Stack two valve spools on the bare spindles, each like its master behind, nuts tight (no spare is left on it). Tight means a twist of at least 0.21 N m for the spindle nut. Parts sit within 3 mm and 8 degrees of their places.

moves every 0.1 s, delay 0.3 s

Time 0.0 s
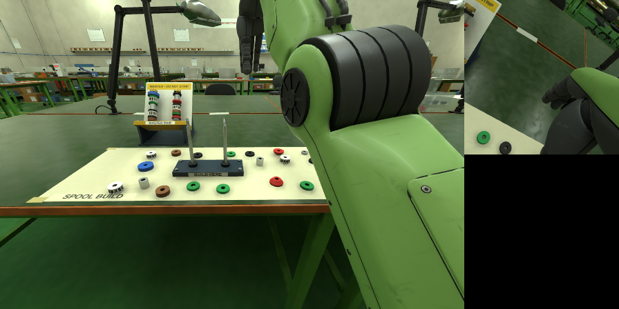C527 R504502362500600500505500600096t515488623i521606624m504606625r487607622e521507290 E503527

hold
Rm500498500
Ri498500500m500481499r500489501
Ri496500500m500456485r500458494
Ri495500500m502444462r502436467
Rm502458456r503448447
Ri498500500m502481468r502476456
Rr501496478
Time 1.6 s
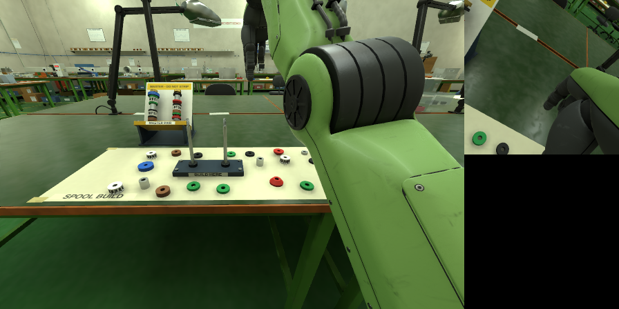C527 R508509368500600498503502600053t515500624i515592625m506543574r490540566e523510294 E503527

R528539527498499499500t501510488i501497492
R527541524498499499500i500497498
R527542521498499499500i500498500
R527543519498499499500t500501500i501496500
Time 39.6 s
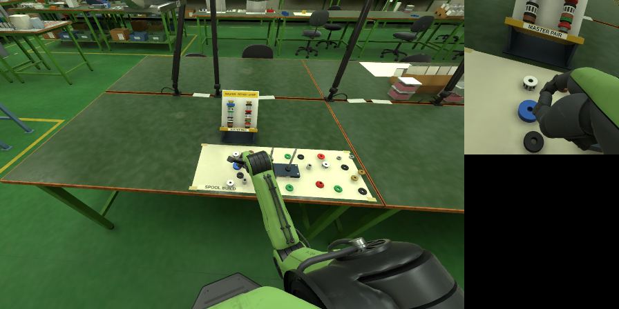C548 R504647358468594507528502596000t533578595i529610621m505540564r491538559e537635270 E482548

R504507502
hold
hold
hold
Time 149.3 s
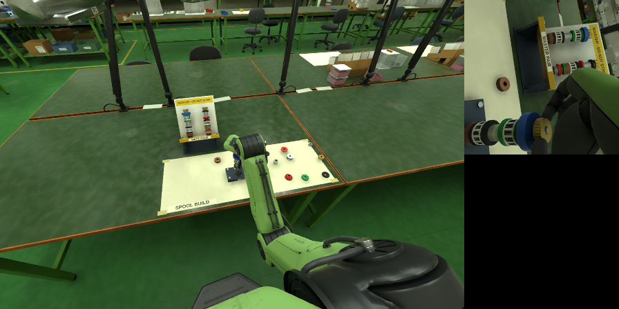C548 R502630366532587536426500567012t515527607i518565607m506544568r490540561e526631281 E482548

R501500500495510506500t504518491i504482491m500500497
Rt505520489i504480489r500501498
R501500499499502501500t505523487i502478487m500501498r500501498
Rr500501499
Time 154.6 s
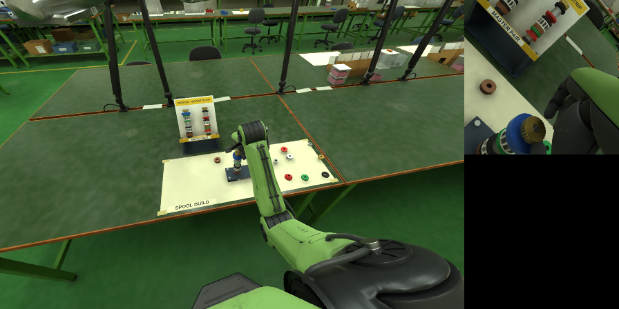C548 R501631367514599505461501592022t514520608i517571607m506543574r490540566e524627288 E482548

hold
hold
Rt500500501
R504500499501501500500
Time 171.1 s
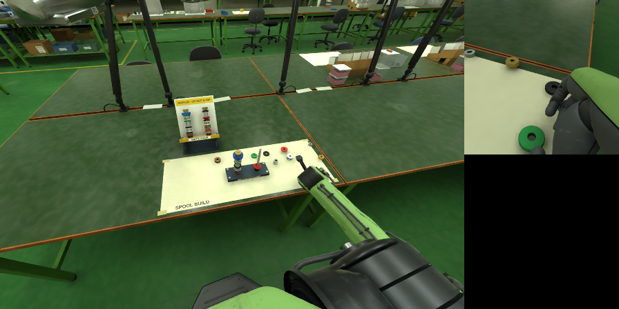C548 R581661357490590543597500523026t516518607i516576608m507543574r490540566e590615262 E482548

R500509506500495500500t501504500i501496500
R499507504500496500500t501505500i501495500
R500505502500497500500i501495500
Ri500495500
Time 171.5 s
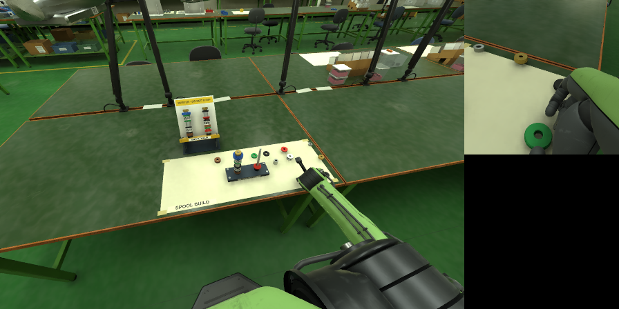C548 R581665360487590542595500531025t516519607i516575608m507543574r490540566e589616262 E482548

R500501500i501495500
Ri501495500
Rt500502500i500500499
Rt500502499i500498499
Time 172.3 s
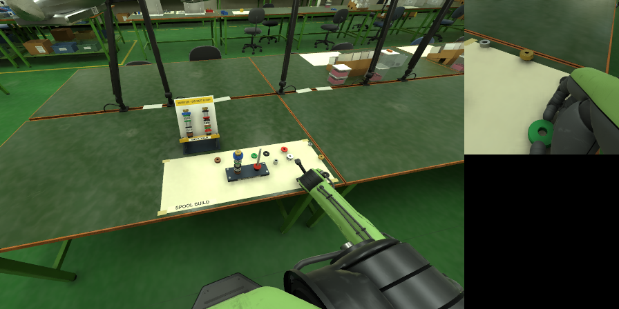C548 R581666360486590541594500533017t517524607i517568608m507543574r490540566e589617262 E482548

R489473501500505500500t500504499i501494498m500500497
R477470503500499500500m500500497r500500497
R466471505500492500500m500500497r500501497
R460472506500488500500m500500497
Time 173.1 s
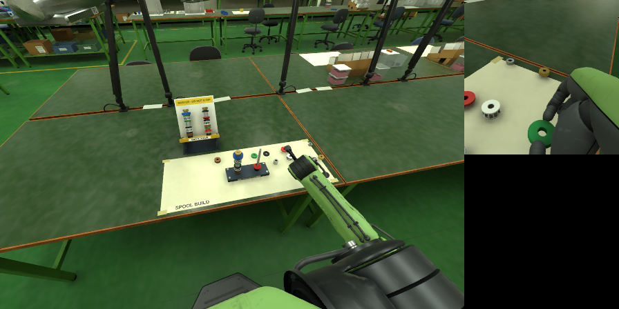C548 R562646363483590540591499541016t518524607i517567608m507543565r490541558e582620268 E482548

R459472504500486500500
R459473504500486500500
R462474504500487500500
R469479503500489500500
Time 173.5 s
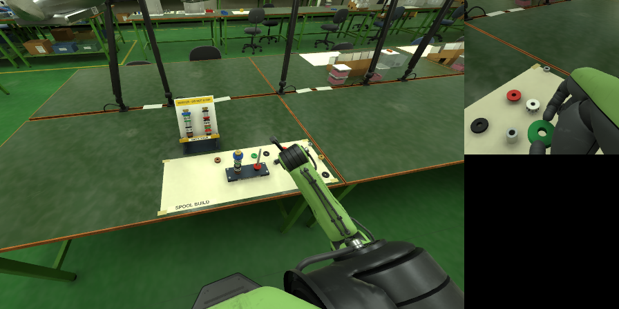C548 R547635364476590537583499556017t518524607i517567608m507544564r490542556e574623273 E482548

R477484502500492500500
R487491501
R495497501500499501500
hold
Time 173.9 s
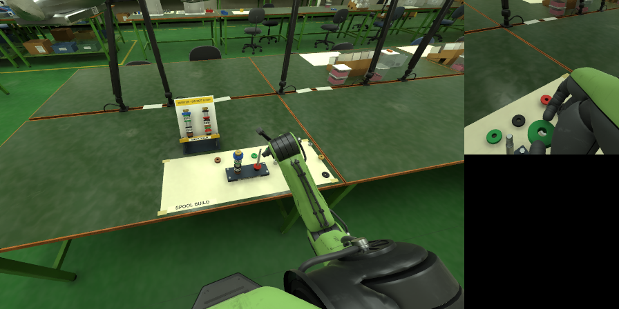C548 R531624366470590531571499571017t518524607i517567608m507544564r490542556e559626282 E482548

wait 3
R499500499
hold
hold
R500500500
hold
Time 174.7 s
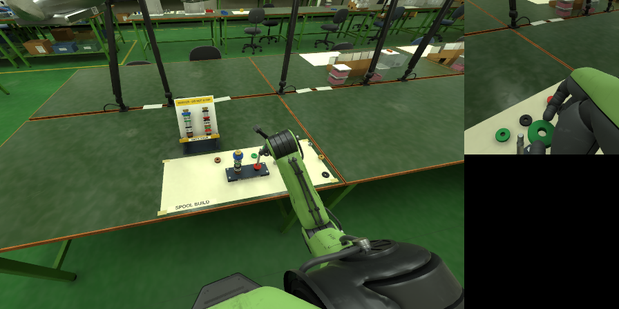C548 R529624366469590531570500571017t518524607i517567608m507544564r490542556e558627282 E482548

hold
R493502507500496500500
R486505513500494500500
R487507511500495500500
R493508506500496500500
R497510501
R499512500
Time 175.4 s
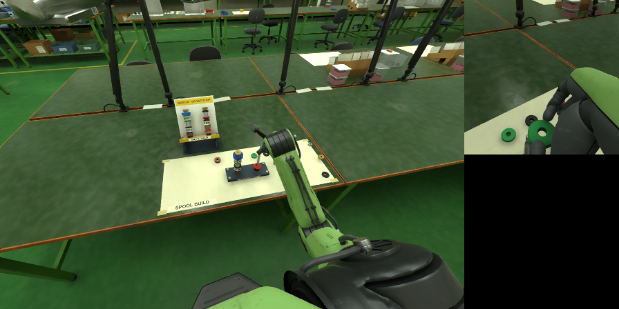C548 R526625369467590529566500575017t518524607i517567608m507544564r490542556e554627284 E482548

R500515500500499500500
R500517500501498500500
R500523499501498500500
R501530498500498500500t499504498i501494498m500500499r500501500
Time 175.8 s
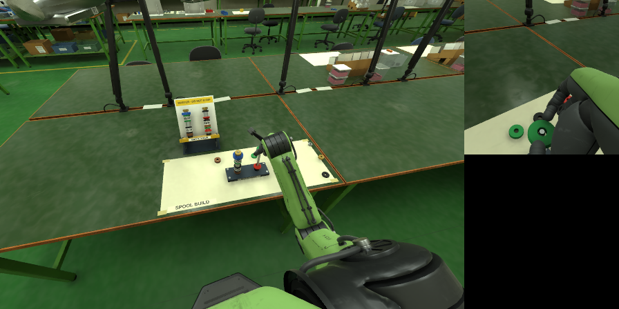C548 R524629370466590528564500577017t518524607i517567608m507544564r490542556e553628282 E482548

R500536498500497500500
R500537499500496500500t498505497i501493497
R500531499500497500500t499506498i502491497m500501499
R500523499500498500500t499505498i501493497
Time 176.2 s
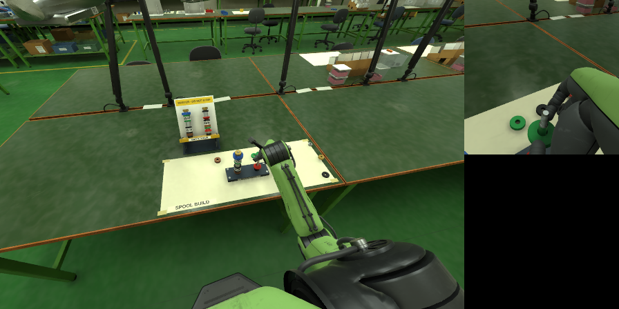C548 R525639370465590528561499579017t518524607i517568608m507544564r490542556e555630276 E482548

R500513499t500502499i500497499m500500501
R500506499t500499500i499501500m500499501
Rt500497500i500502500
Rt500495501i500503500
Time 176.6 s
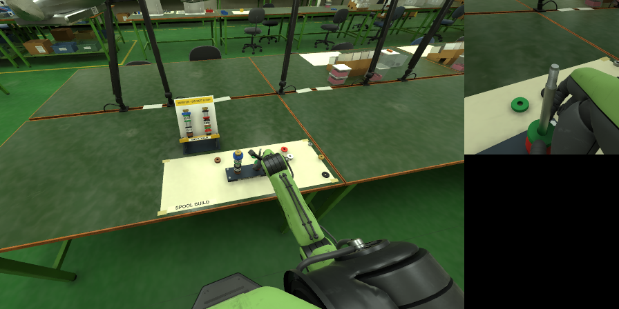C548 R524653370464590526558499582017t517525607i517568608m507545563r490543556e555632270 E482548

Rt500495500i500504500
R500500500t499496500i499507499m500499504r500498504
Ri499505499m500500506r500498506
R500499500m500500506r500498507
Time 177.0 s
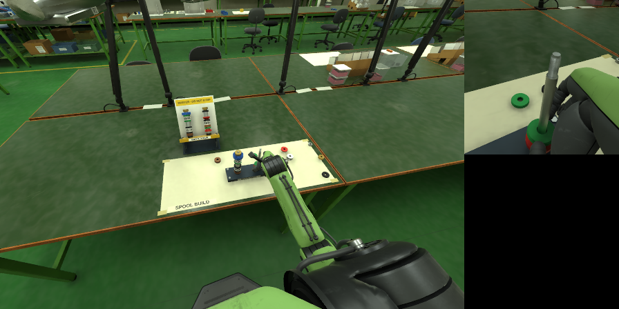C548 R525654370464590526558500582021t517521607i517571608m507544564r490543556e555632270 E482548

R500486500500501500500i500499500m500500506r500499505
R499470501500503500500i500499500r500500504
R499458501500504500500m500500503r500500502
R499451500500504500500
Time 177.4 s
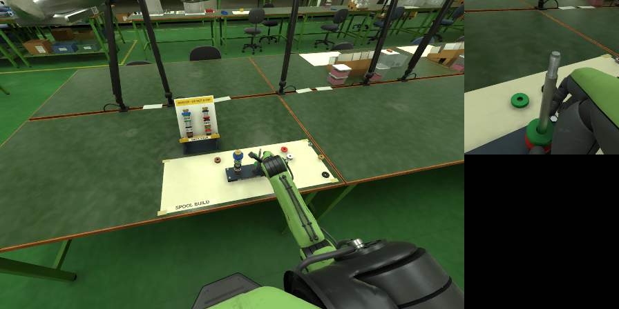C548 R525654370464590526558499582027t516518607i516576608m507544569r490541562e555632270 E482548

R499448499500504500500
R499449500499504500500
R490463508495499498500
R479480518491493497500m500500501
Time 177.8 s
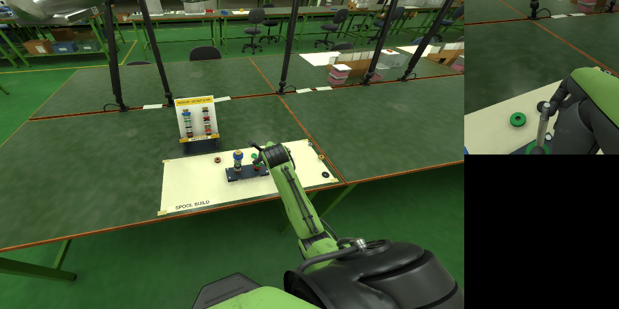C548 R524634370466590528562499578026t516518607i516575608m507544574r490540566e554629280 E482548

R471493522489489497500
R469498520488487497500
R469503516489486497500t500501500
R469507513489486497500
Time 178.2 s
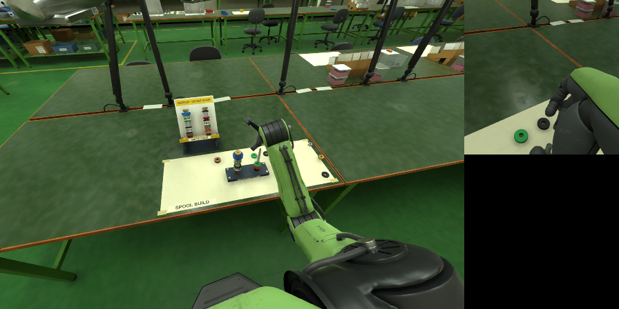C548 R518621374467593519559504581026t516518607i516575608m507544574r490540566e542622295 E482548

R468514510489486498500
R468520508490486498500
R469529502490486498500
R470536496490486498500
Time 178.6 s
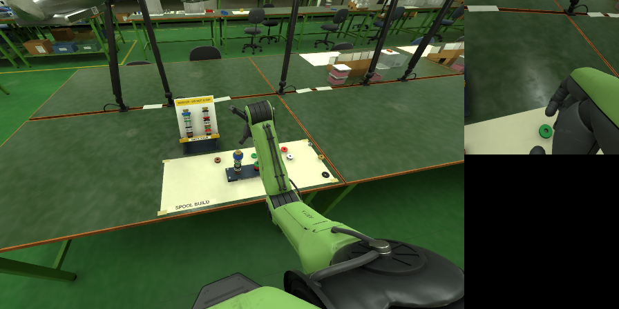C548 R507622380470595498544516589026t516519607i516575608m507544575r490540566e531617303 E482548

R470539489490486499500
R471535484491487499500
R476526482493488499500
R482515484496490500500
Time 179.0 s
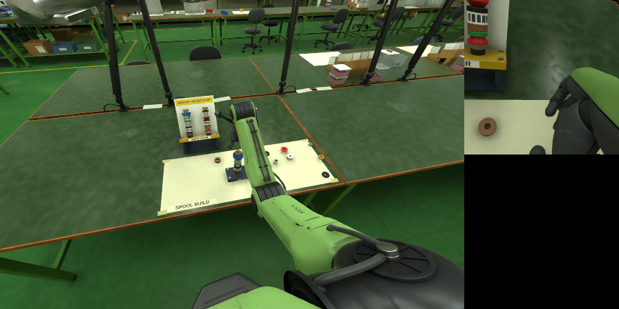C548 R492637379477594474522531592025t516519607i516575608m507544575r490540566e519613304 E482548

R490507490498495500500
R496502496
R499500500500500500500
hold
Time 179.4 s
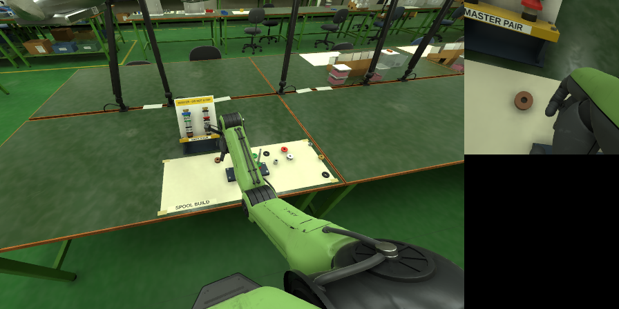C548 R483646372483591462508539592025t516519607i516575608m507544575r490540566e515614302 E482548

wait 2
Rt502501500i500501501
Rt521512504i500515506m499500511r500499504
Rt543532499i501534508m498521541r499503527
Rt548551486i506556496m497570548r496539553
Rt530562471i507552484m499603519r493592537
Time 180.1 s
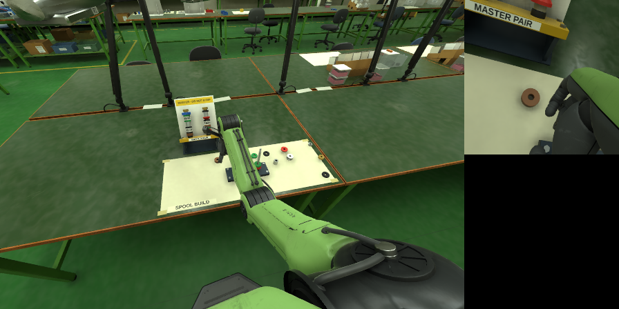C548 R482647371483591462507540591025t518520607i516576608m507544575r490540566e514615302 E482548

Rt500558466i509532482m500585491r494597507
Rt491536475i506509492
Rt489517488i504502498m500509492
Rt494500504i502495506m500484511r500499501
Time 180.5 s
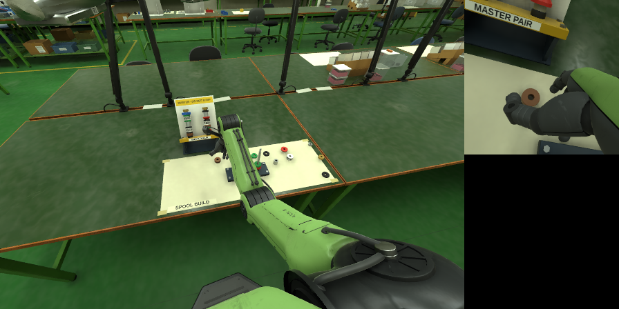C548 R482647371483591462507540591040t572577591i522636604m504626622r485600622e514615302 E482548

Rt493491513i502488511m500430516r502457518
Rt486483518i502475518m501397482r506409501
Rt478480515i502480514m501415447r507407461
Rt480485511i501487508m501460445r504443439
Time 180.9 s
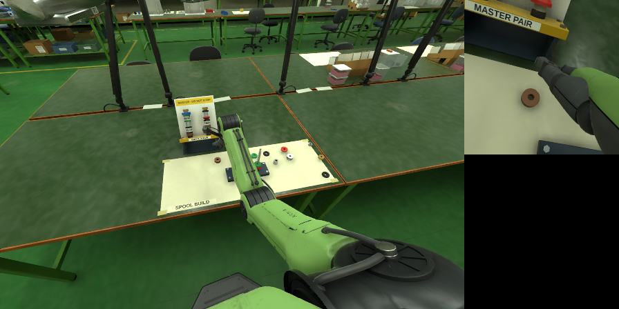C548 R482647371483591462507540591025t560602574i527641600m504644611r483640603e514615302 E482548

Rt487491505i500492504r502483457
Rt495498500i500493503r500499485
Rt499498500m500501494r500501494
R498505500500499500500t500498499
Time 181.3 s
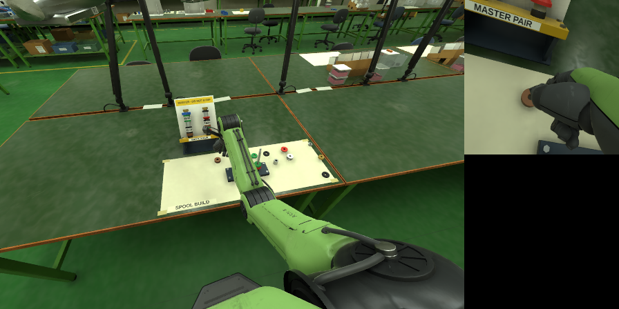C548 R482647371483591462507540591000t538582594i529617618m505539576r490538578e514615302 E482548

R495517500500496500500
R493524499500495500500t499499499
R495521500500497500500t499500500
R497514498500498500500
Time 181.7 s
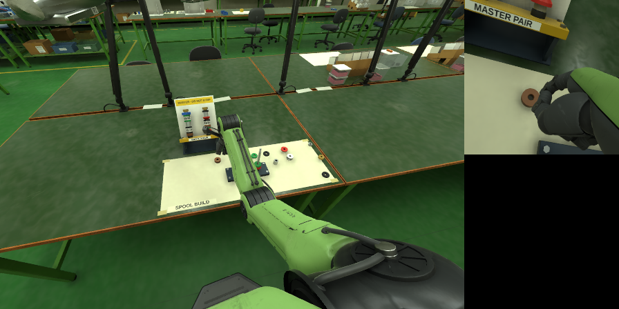C548 R482647372483591462507540591000t534579595i529610621m505540565r490538560e514615302 E482548

R496507494500496500500
R495502489500493500500
R493501485500492500500
R492501484500491500500
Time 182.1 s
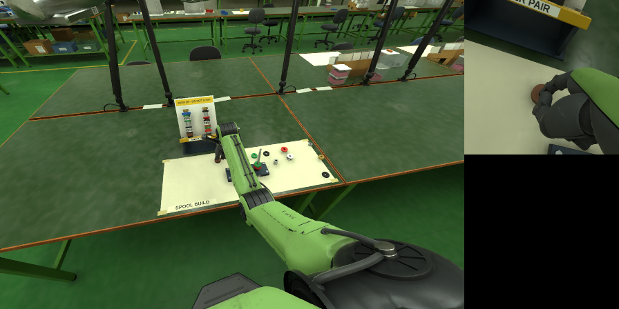C548 R480656371486591460501540592000t533578595i529610621m505540564r490538559e513616300 E482548

R492501484499490500500
R492501484499490500500
R493501485499490500500i499499500
R494500487499491500500
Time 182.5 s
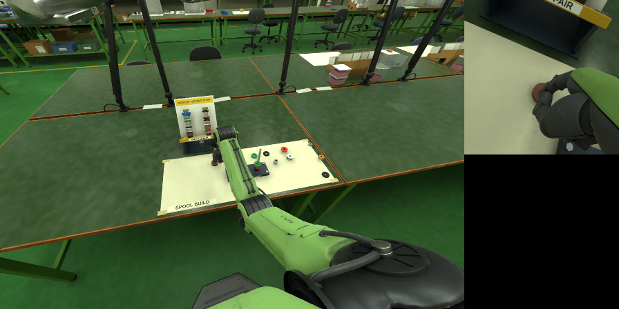C548 R477656366490591460491539592000t533578595i529610621m505540564r490538559e512619296 E482548

R495497492499494500500i499499501
R496492496500497500500i500499501
R497486500501499501500
R497485504503503502500i501500500
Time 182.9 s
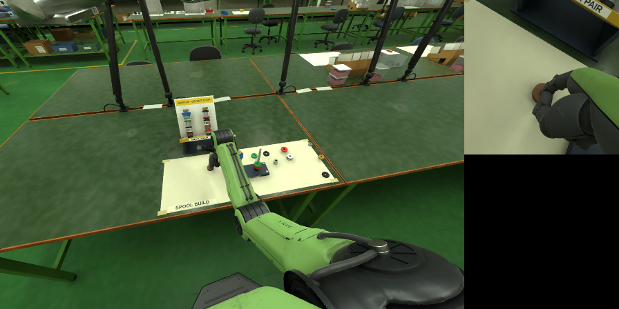C548 R475656360496591459478539589000t533578595i528610621m505540564r490538559e510621293 E482548

R495491507507507505500
R494498509510510508500
R495502510511512509500
R496503510512512510500
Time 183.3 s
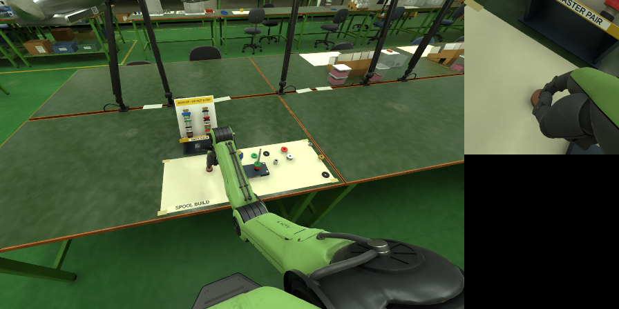C548 R473651359495592461477537590000t533578595i528609622m505540564r490538559e509620292 E482548

R497504510512511510500
R499504509511511510500
R500503509510511510500
R501502508509510510500
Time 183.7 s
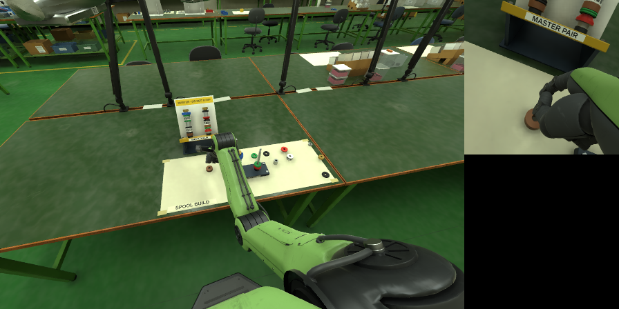C548 R470652365475595481490517598000t533578595i529609622m505540564r490538559e511626284 E482548

R501502506508508508500
R501501504505505506500
R501501502502503503500
hold
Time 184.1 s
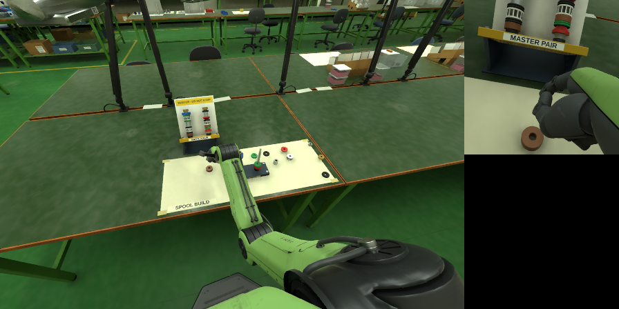C548 R470653369460592499504502600000t533578595i529609622m505540564r490538559e514630278 E482548

hold
hold
Rt500499501i499500500
Rt499489512i496500500m500500501
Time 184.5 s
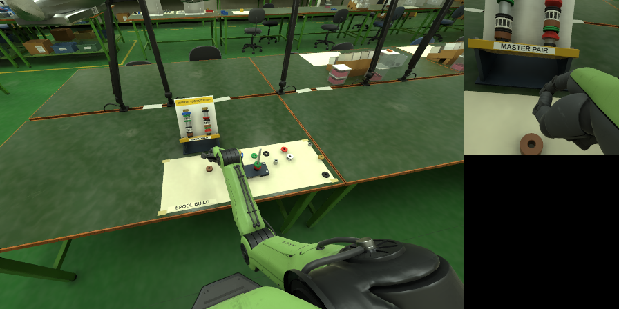C548 R470653370456590504508500600000t533578595i529609622m505540564r490538559e514630277 E482548

Rt496466527i492498501m501501504r500500502
Rt489429530i492496503m501502507r500501504
Rt486424518i492494503m501501506r500501505
Rt487448504i493498501m500503507r500501504
Rt491471496m500502504r500502504
Rt496487497
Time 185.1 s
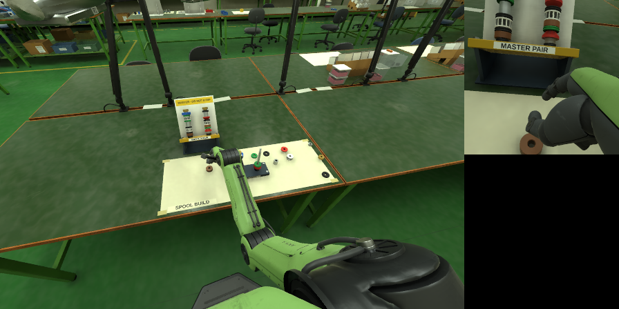C548 R470653370456590504508500600028t526531626i521607623m506541569r490538561e514630277 E482548

hold
R500502500t500508501i500494502
R499510500t500515501i500488502
R499516500t500515499
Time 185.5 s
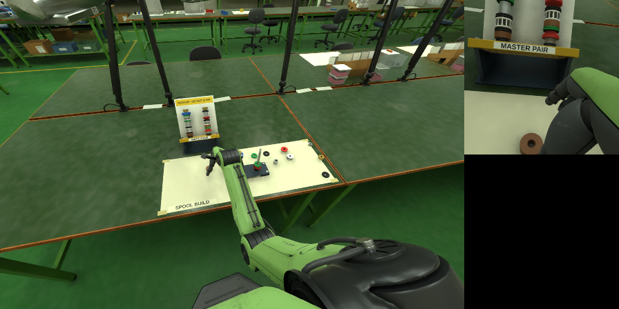C548 R470653370456590504508500600069t516491624i515606624m506543574r490540566e514630277 E482548

R500517500t499510494i500489497
R500513500t500510488i500490492
R500507500t500511484i500488485
Rt501510488i501489485
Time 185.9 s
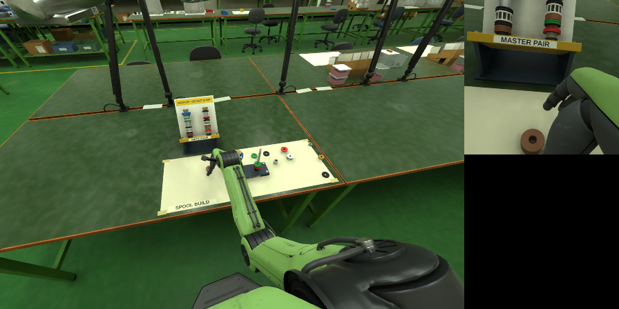C548 R469658370456590504508500600050t515504624i515594626m506543574r490541566e515631276 E482548

Rt500506493i501491490
Ri500497496
Rt500502499i499502500
Ri500499499
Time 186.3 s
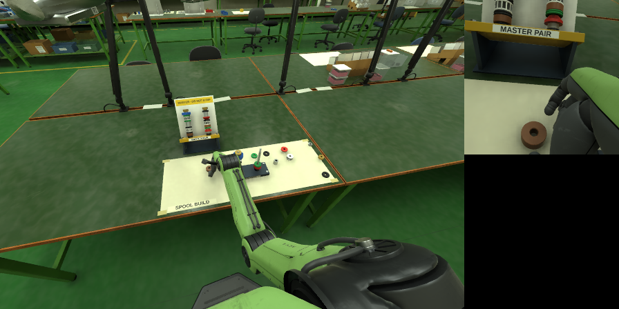C548 R469661370456590504508500600031t516515609i515579612m506543574r490541566e515631276 E482548

hold
hold
R497504502i500499500
R494508504
R494510504500499500500
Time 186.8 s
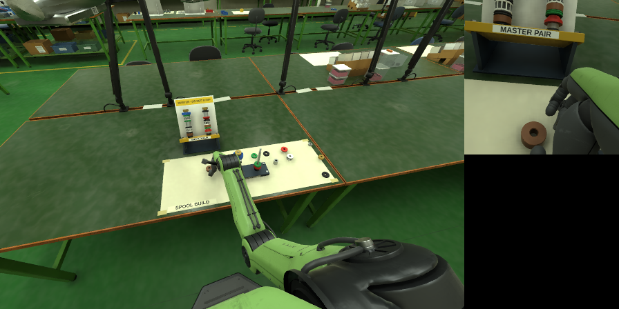C548 R469661370456590504508500600025t516519607i516575607m506543574r490541566e515631276 E482548

R495510503t501503500i501496500
R496508501t501504500i501495500
R497506500
Ri500495500
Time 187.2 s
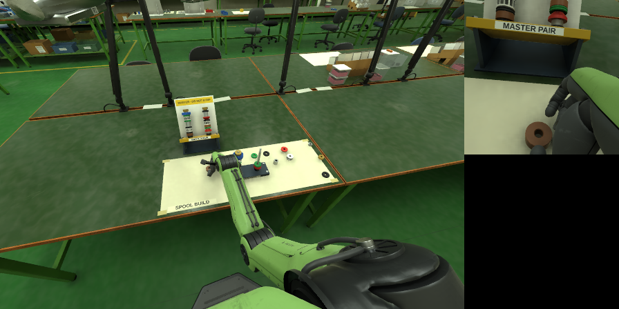C548 R468663372456590503507500600025t516519607i516575607m506543574r490541566e514630277 E482548

R500501500i500495500
Rt500503500
Rt500501499i500499499
Rt500505498i501496498m500500498r500500497
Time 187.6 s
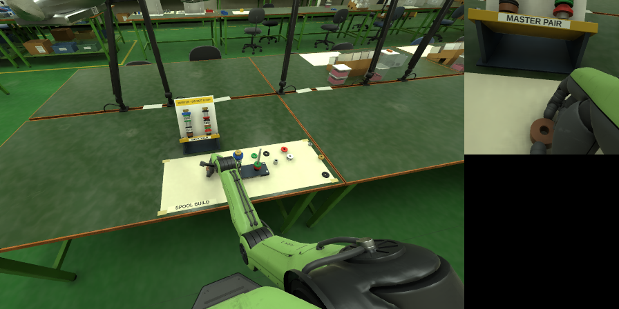C548 R466666372456590503507500600018t517523607i517569607m506543574r490541566e514630277 E482548

R500500500t500508497i501493496m500500497
R500494500i501492497m500500497r500500497
R500485500t501509498i502490497m500500497r500500497
R503472500t501509497m500500497
